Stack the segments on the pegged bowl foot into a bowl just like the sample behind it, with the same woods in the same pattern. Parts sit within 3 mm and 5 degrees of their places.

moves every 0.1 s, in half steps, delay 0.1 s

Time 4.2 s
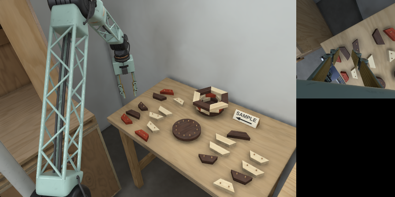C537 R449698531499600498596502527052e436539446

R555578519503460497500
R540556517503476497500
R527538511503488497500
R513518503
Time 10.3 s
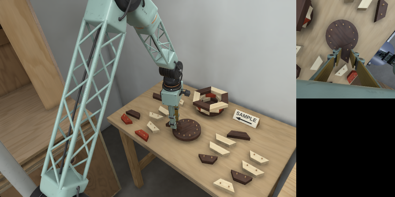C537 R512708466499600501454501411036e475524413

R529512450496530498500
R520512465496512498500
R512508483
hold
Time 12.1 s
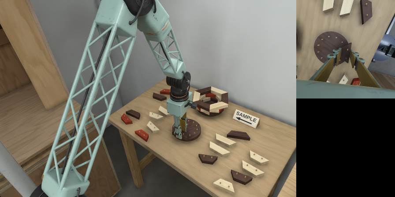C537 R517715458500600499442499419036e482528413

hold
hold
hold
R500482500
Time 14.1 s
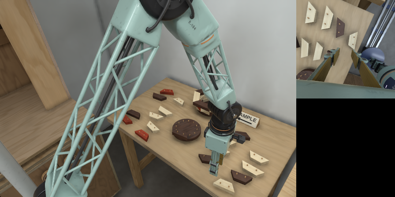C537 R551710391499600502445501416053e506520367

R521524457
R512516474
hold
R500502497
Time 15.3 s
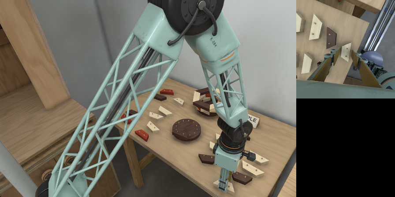C537 R556721383499600500445499416053e515528367

R500512500
hold
hold
R501500502500498500475
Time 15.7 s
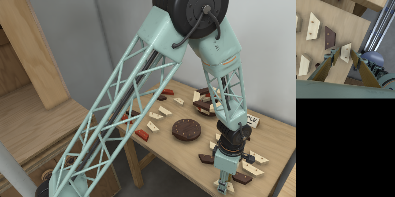C537 R556723383500600500445500416053e516528368

hold
hold
hold
hold
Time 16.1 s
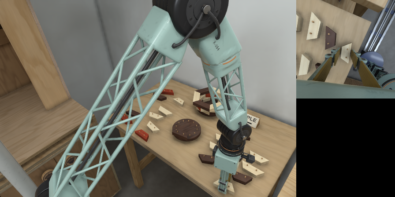C537 R556723383500600500446500416037e516529368

hold
hold
hold
R500466500
R498434507500498500500
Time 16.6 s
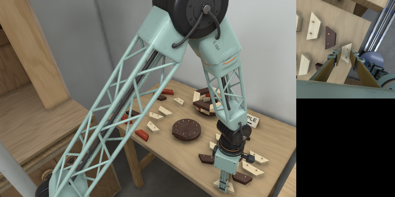C537 R556722383500600500446500416036e515527367

R485422541500486500500
R475440580498472501500
R465456609497460503500
R462462617498454501500
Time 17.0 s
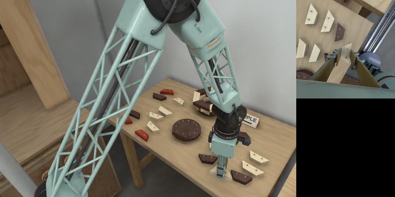C537 R551708397500600498462499408036e501519373

R463472619503450500500
R462478620504450502500
R462484620505450503500
R461488623504450505500
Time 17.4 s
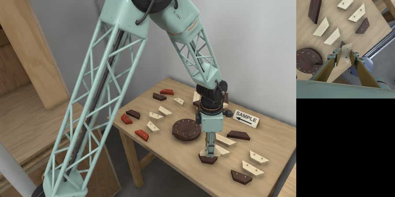C537 R544702422501600498497498400036e492518386

R461494623505448503500
R462502620504450502500
R466512606504456502500
R473518590504464502500
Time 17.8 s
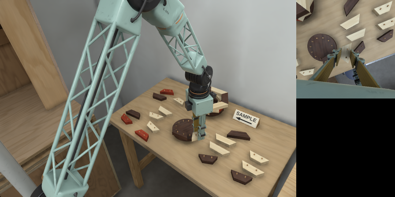C537 R536702446501600497531497405036e486522399

R483522564507476502500
R488520541506488501500
R494512521
hold
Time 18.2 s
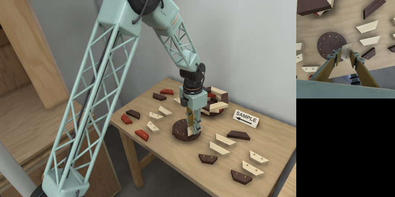C537 R533706456501600499542498409036e486525406

hold
R500500497501500502500
R500502500
hold
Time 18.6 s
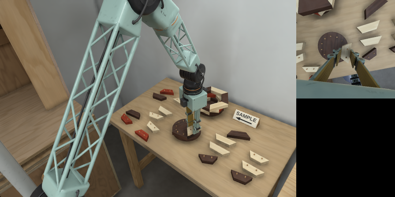C537 R533706455500600500542500409036e486525405

hold
hold
R500518500
R498534501
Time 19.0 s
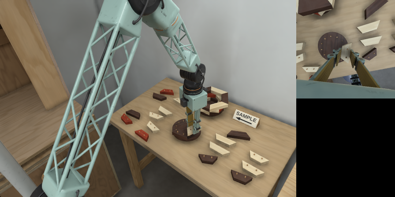C537 R533707456500600500542500409036e487526406

R498538504
R497526505
R498516504
R501516502
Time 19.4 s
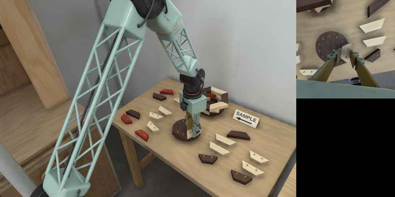C537 R533713457500600499542499409036e489530410

R500516500
R500516500
R500510500
hold
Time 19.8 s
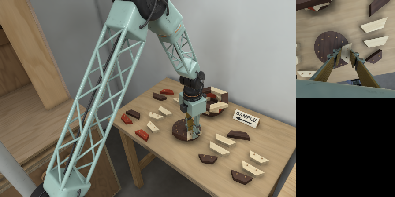C537 R533715457500600500542500409036e490531411

hold
R500506500500502500516
hold
R500506500500500500500
hold
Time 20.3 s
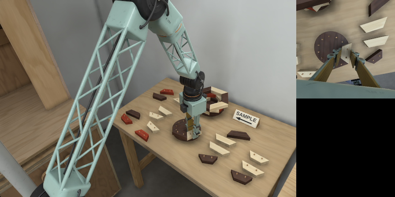C537 R533716457500600500541499409049e491531411

hold
hold
R500482500
R500452500
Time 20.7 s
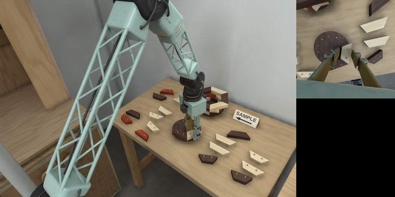C537 R533716457500600500541500409053e490531410

R506434479500510500500
R518440446500528500500
R528462415500544500500
R532478401501554502500
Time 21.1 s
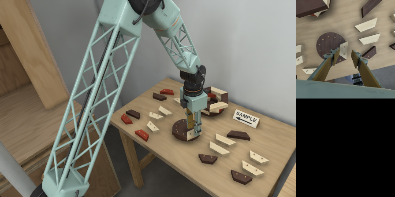C537 R535704450501600500529500404053e487522399

R531500399498558501500
R531522402497556503500
R526540416496550501500
R524548428497542500500
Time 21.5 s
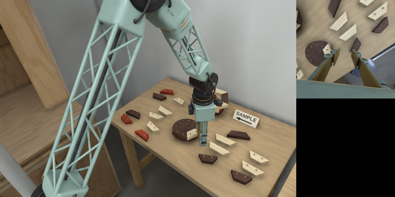C537 R541705429500600501489501401053e494521389

R515544449497528500500
R512536467496516498500
R506522482
R501510494
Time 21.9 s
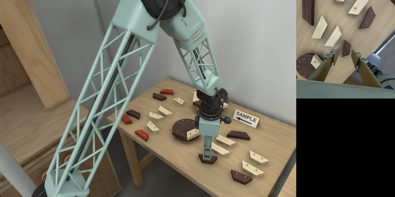C537 R545714419499600500471500404053e501525388

hold
hold
R500500500500500500500
hold
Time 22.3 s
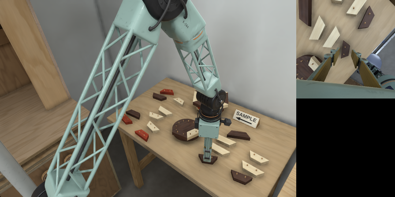C537 R545714419500600500471500404053e501525388

hold
hold
R502520499
R503540500
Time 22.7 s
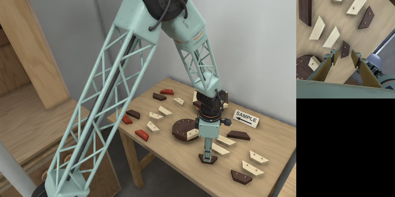C537 R545715419500600500471500404053e501526389

R503544500
R500532500
R500518500
R500512500
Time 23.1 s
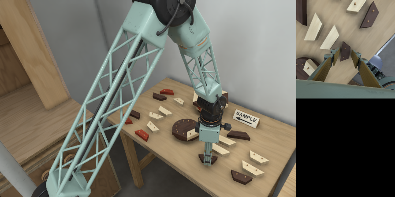C537 R545722419500600500471500404053e506530392

hold
hold
hold
R500500500500500500475
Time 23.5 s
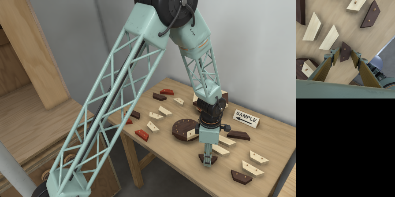C537 R545723419500600500471500404053e506531392

hold
hold
hold
hold
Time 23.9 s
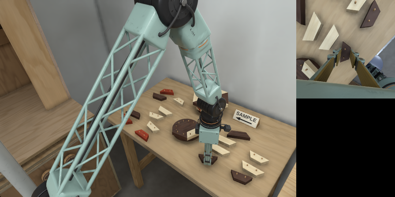C537 R545723419500600500471500404036e506531392

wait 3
R500474500
R498446504
R487418529500494500500
R477412558500486500500
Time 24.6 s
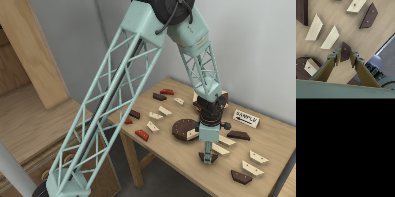C537 R545716420500600500472500404036e500524389

R467420582498476501500
R464440597498468501500
R458468610500464503500
R456484617501462502500
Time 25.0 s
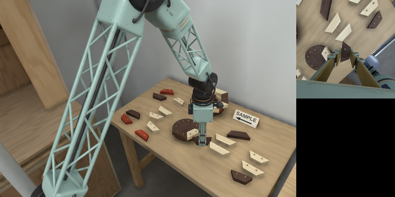C537 R538701437501600499490499401036e487519395

R454496621504462502500
R454504621504460502500
R453512619503460503500
R453514616504462502500
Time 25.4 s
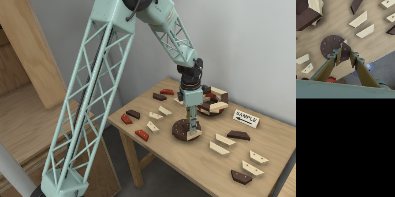C537 R529700461501600498518498402036e480524409

R459518604504466502500
R466520588504472502500
R474522563504482502500
R485520541506490501500
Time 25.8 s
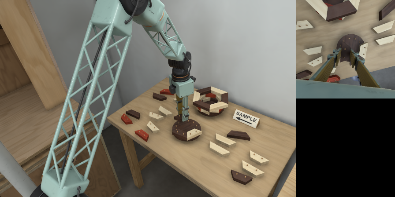C537 R521704482501600498539498408036e477530420

R491514520
hold
hold
hold
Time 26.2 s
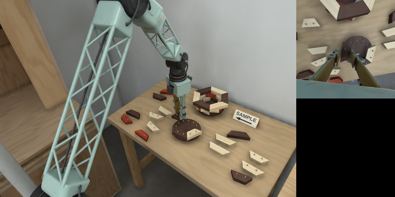C537 R519706485501600500542500409036e477531422

hold
R500500500
R500508500
R502526499
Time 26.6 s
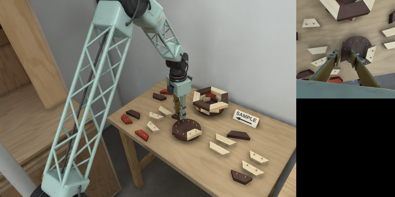C537 R519706485500600500542500409036e477532422

R502536499
R502530499
R500520500
R500518500
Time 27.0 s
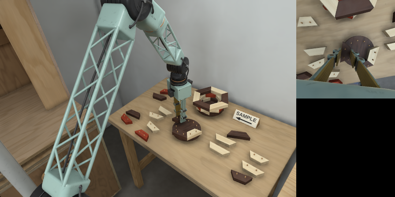C537 R520712485500600500542500409036e479535425

R500518500
R499514498
R500512500
R500506500
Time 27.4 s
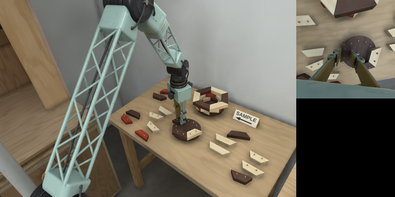C537 R520715485500600500542500409036e480537426

hold
hold
R500504500500500500514
R500504500500500500512
hold
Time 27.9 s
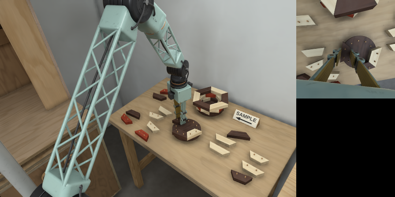C537 R520716485500600500542500409044e480537426

hold
R500484500
R500454500
R514436476500506500500
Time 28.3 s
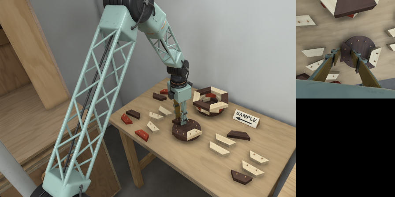C537 R520712485500600500542500409049e479535424

R537442435500516500500
R561464401498526501500
R568478387500532503500
R569486386498536501500
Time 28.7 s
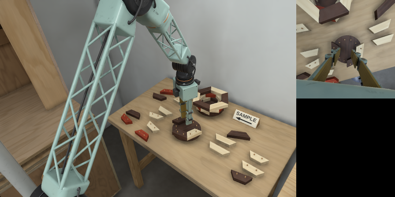C537 R530703468500600501526501403049e483526410

R568490384497538500500
R568492384497538500500
R567496383497536500500
R568504384494536499500
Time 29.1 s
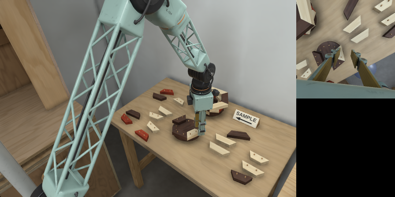C537 R544701443499600502499502400049e491522395

R569510386494538499500
R569518386496538498500
R568524384496536498500
R565528387496536498500
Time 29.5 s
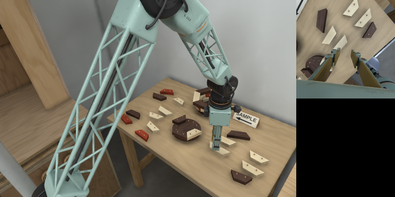C537 R558704419499600502473501404049e502523382

R566532388496536498500
R563534394496534498500
R556532407496530498500
R544528430495520497500
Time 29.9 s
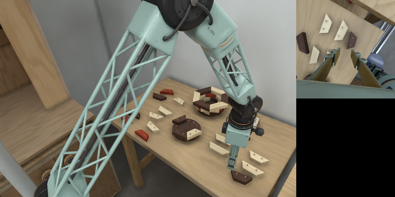C537 R571711398498600502450501413049e513527371

R530524452495510497500
R517516473
R507508489
hold
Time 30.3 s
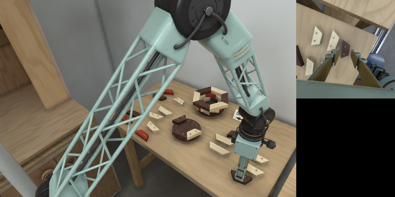C537 R575714391499600501446500416049e518529368

hold
hold
R500520500
R501540502
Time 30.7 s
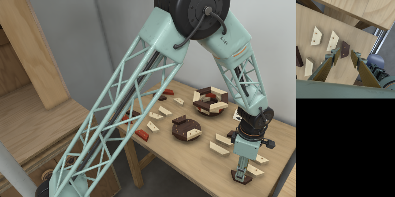C537 R575715391500600500446500416049e518530369

R501544502
R500532500
R500518500
R500512500
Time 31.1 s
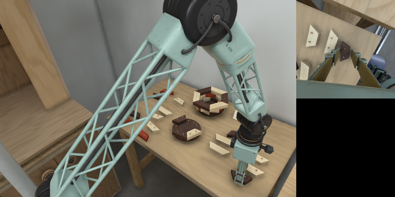C537 R575723391500600499446499416049e523535371

R500504500
hold
hold
R500498500500500500479
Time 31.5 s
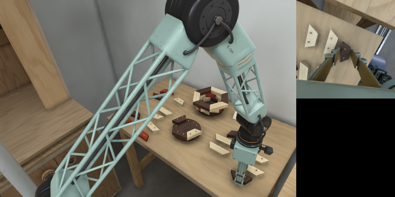C537 R575724391500600500446500416049e523535371

hold
R500500500
hold
hold
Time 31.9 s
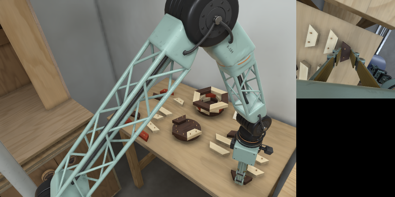C537 R575723391500600500446500416036e523535371

hold
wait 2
R500466500
R498434507500502500500
R482422538500512500500
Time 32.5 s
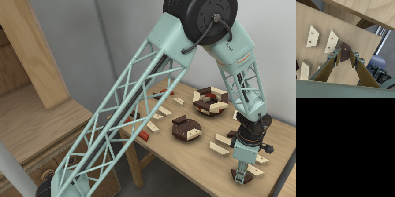C537 R575717391500600500446500416036e519531369

R469440575500526500500
R459458601498536501500
R456464607500542503500
R455472609503544503500
